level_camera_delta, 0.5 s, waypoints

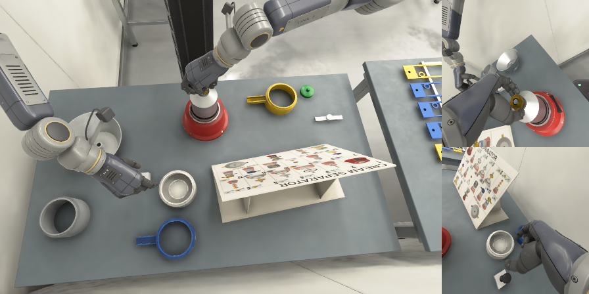R -188 619 135, 19 96 20, 72 1 -69, 34, tips 15 13 125, 15 81 126, 6 43 74, -10 40 66, -22 39 60. L -41 579 384, 0 100 1, 98 0 21, 36, tips 15 -21 124, 24 -71 125, 7 -73 125, -10 -42 56, -22 -42 52. Base. Camera 791, 2 94 33, 100 -2 0

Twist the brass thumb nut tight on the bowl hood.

R500500500500500500499t500500500i500500500m500500500r500500500l500500500 L500499499499411500501t501499500i500498500m500499500r500502504l500501504 B500500500
